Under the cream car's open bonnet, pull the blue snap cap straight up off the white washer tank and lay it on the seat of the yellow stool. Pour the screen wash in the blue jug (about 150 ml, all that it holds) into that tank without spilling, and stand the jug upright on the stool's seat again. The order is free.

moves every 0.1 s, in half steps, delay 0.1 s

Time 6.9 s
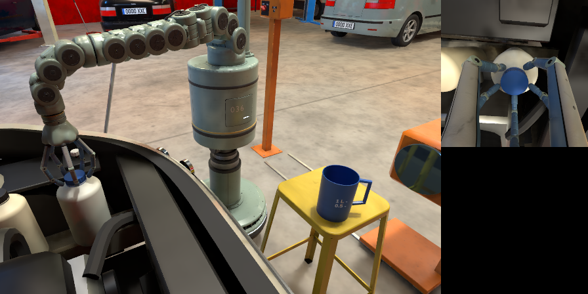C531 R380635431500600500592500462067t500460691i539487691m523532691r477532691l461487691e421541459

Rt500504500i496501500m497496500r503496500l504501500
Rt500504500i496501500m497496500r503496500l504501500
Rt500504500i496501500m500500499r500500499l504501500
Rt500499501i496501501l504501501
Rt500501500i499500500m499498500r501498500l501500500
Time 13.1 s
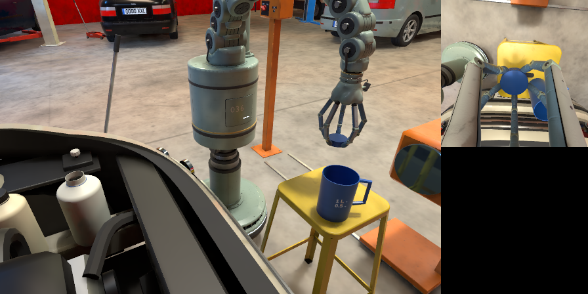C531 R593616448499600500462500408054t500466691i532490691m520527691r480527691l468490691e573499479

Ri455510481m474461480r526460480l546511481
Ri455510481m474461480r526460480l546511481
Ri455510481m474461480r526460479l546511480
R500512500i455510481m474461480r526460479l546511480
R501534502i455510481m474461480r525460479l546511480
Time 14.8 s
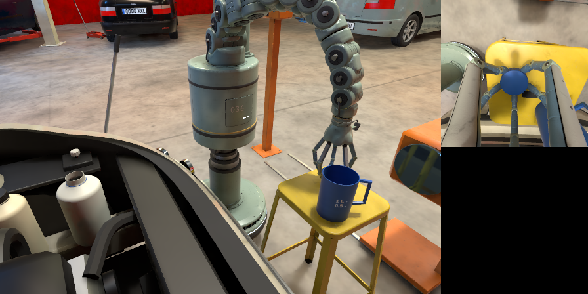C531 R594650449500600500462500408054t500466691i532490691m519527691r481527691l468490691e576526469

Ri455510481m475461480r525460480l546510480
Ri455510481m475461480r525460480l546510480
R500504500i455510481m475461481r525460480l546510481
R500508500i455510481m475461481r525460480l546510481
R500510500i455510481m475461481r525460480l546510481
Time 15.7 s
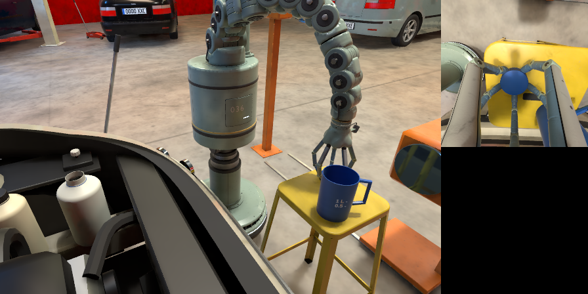C531 R594653449500600500462500408054t500466691i532490691m519527691r481527691l468490691e576528468

R502508499i454509481m475461481r524460480l546510480
R502508499i454509481m475461480r524460480l547510480
R500510500i454509481m475461480r524460480l547510480
R500500500i454509481m475461480r524460480l547510480
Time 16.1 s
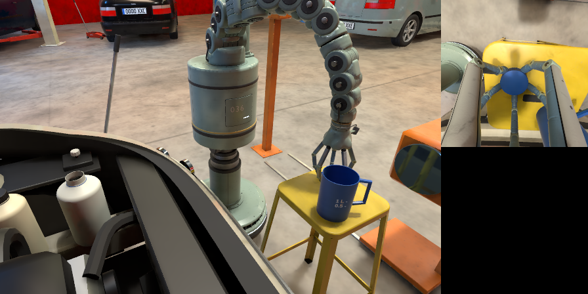C531 R594654449500600500462500408054t500466691i532490691m519527691r481527691l468490691e576530467

Ri454509481m476461481r524461480l547510481
Ri454509481m476461481r524461480l547510480
Ri454509481m476461481r524461480l547510480
Ri454509481m476461481r524461480l547510480
Ri454509481m476461481r524461480l547510480
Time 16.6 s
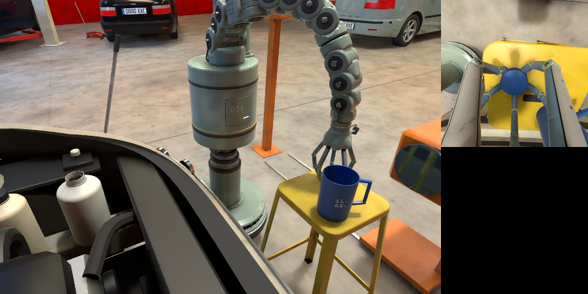C531 R594654449500600500462500407054t500466691i532490691m519527691r481527691l468490691e575529467

R500500500t500519495i473505492m486478492r514477492l527505492
R500496500t500502500i497501500m499498500r501498500l503501500
R500490500501500497500t500499500i501500500m500501500r500501500l499500500
R498480501503502491500t500499500i501500500m501501500r499501500l499500500
R497464502505502482500t500499499i501500499l499500499
R496446501505502475500t500498500i502499500m501501500r499501500l498499500
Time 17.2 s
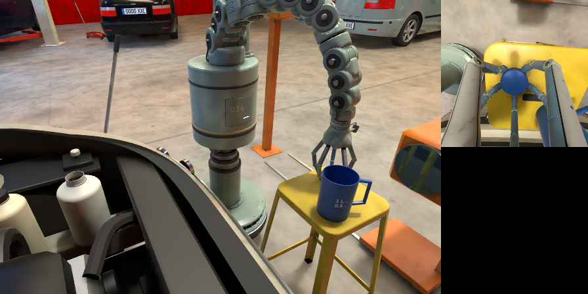C531 R594652449503600501462502408060t500464691i534489691m521529691r479529691l466489691e575527468

R496434498504502471500t500492500i508497500m505507500r495507500l492497500
R496424498504502468500t500487500i513496500m508511500r492511500l488496500
R496422501506502467500t500484500i516495500m510514500r490514500l485495500
R495422503508502465500t500484500i516495500m510514500r490514500l484495500
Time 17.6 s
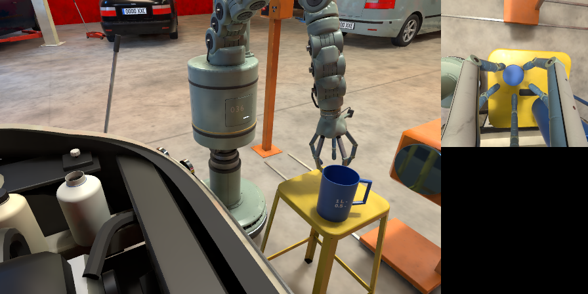C531 R594639449525597503461513409077t500455691i542486691m526536691r474536691l458486691e567513465

R491426497506502467500t500484500i516495500m510514500r490514500l484495500
R481434487503504466500t500483500i516495500m510514500r490514500l484495500
R466446472498508465500t500483500i516495500m510514500r490514500l484495500e358492457
R450460457492512467500t500484500i516495500m510513500r490513500l484495500e347510465
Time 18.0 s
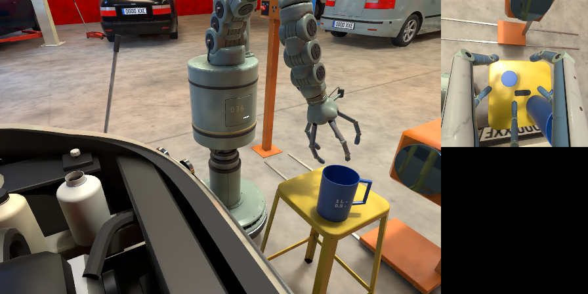C531 R593622448548587504464525410122t500432691i564479691m539554692r461554692l437479691e543503455

R438476446488514472500t500486500i516495500m510513500r490513500l484495500
R429488437485518474500t500484500i516495500m510513500r490513500l484495500e336546485
R428494438483520475500t500487501i515495500m509513500r491513500l484495500
R437494444483518475500t500494501
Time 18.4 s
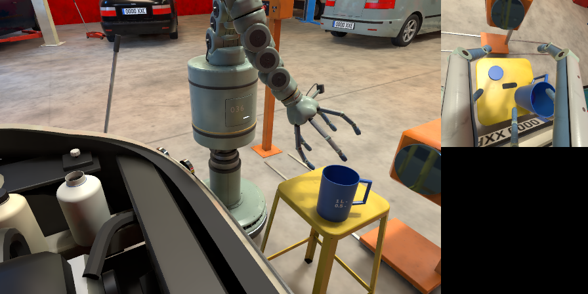C531 R582615436566574490459525412168t500410691i586472692m553573692r447573692l414472692e508509449

R449496451483518475500t500495500
R458498461485520474500
R469498473486520473500e419578534
R481500479485520471500e442576528
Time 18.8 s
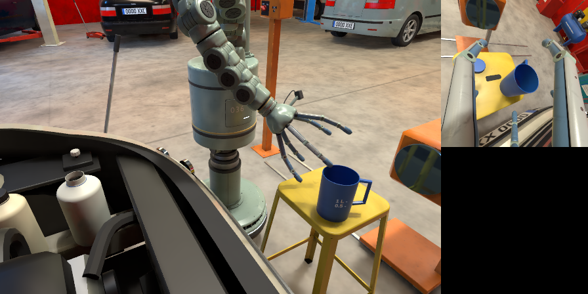C531 R571613425576559472451523416182t500400692i595469692m559581692r441581692l404469692e481525455

R488502486485520471500e461574517
R494502492486520473500e478574510
R501502497486520473500e492574503
R506502501487518475500
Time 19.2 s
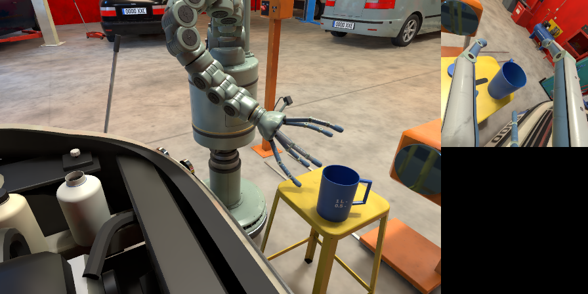C531 R569612420580540455444525421182t500399692i595469692m559581692r441581692l404469692e472540459

R506504505490516475500
R507504507491512480500
R509502506493510483500
R509502506495508489500
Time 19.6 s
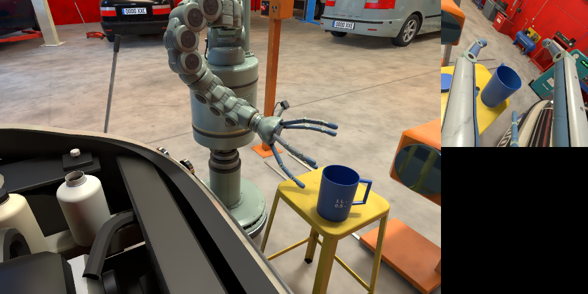C531 R569612419580522444439528426182t500399692i595469692m559581692r441581692l404469692e473554460

R505500504497506492500
hold
hold
R500500500499500498500
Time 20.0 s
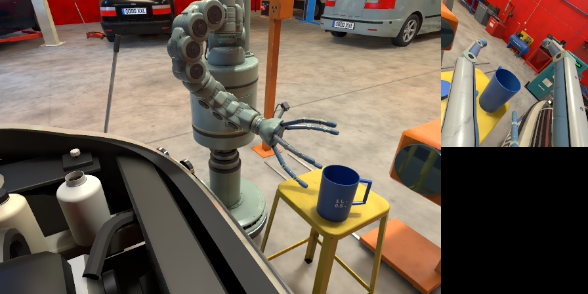C531 R570611420578516440438531428182t500399692i595469692m559581692r441581692l404469692e475559460

hold
R502502499
R507514495
R511530492
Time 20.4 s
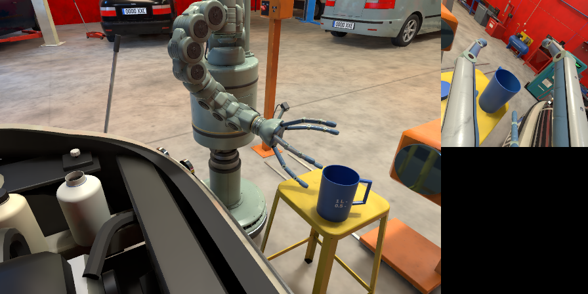C531 R571611420579515440439531427182t500399692i595469692m559581692r441581692l404469692e476559460

R517548486
R521558481
R529558475
R532556473
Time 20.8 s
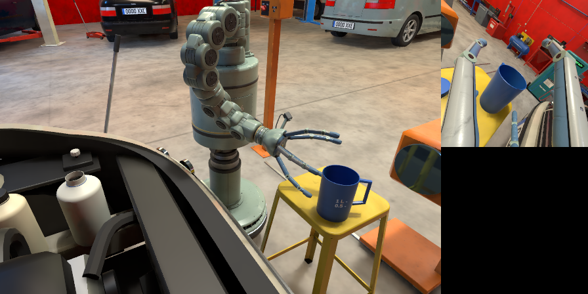C531 R574620417579515441439531427182t500399692i595469692m559581692r441581692l404469692e487564454

R535546473
R532532473
R527524479
R521516485
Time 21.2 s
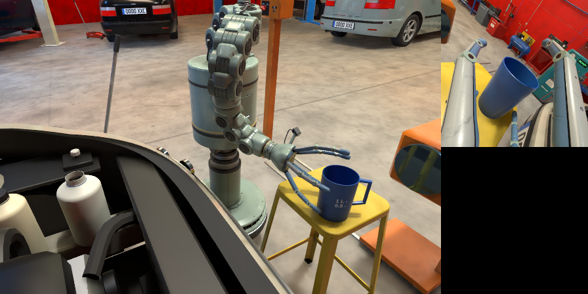C531 R581630412579515441440531427182t500399692i595469692m559581692r441581692l404469692e504569450

R510508490
hold
hold
Rt500502499m499499499r501499499l501500499
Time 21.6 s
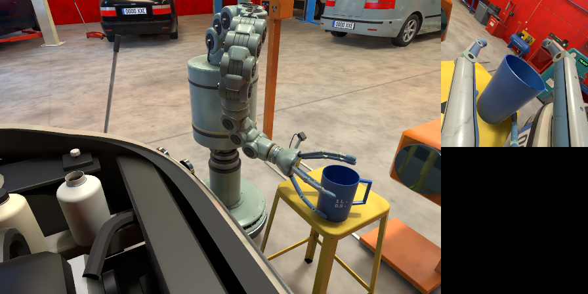C531 R584632410579515440439531427182t500399692i595469692m559581692r441581692l404469692e510570449

Rt500500499m496494501r504494501l507502501
Rt500520506m489485505r511485505l518506505
R502500499m489485505r511485505l518506505
Rt500521506m489485504r507490502l518506504
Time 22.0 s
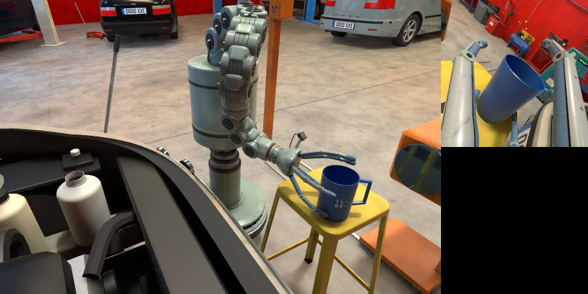C531 R584632410578516440438531427171t500406693i595469692m553573693r447574694l413472693e510570449

Rt500524504m489484503r497504497l495498497
Rt500528501m489484502r498503497l496499497
Rt500528499m489484501r510487503l515505503
Rt500528497m489485500r512484504l519506504
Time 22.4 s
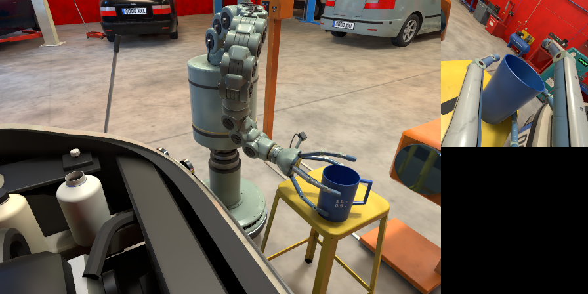C531 R584632409578516440438531427129t500442700i595469692m538552698r447573692l415472693e510570449

Rt500527495m489485499l515505503
Rt500527495m489485499l510504502
Rm489484499l509504502
Rm489484499r511484504l507505502
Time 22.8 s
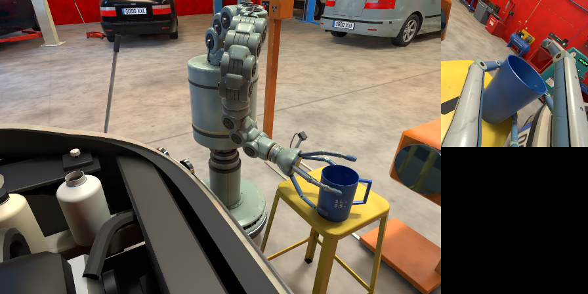C531 R584632410578516440438530427117t500452699i595469692m534546699r448572693l421474695e510570449

R499488498500500500500m489484499l507505502
R500468500503500501500m489484499l506505501
R498438501504500502500
R497412502506500505500e430420505
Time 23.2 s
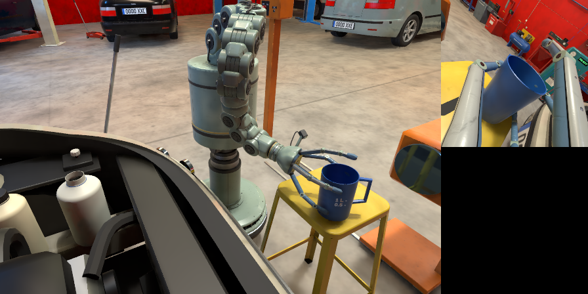C531 R584629409578517440438531428117t500452699i595469692m534546699r448572693l420474695e508567449

R483396497508500504500e410408511
R464394493512500504500e397406523
R437408490514502503500e390414530
R415428486516504501500e391428537
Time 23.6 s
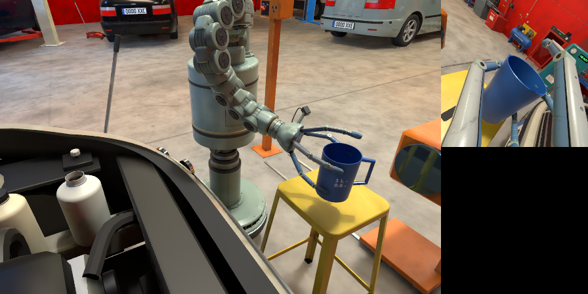C531 R580611409576525440435533432117t500453698i595469692m534546699r448572693l420474694e490549453

R398452483517504500500
R391466480517506500500
R390474482519508499500
R389476480519508499500
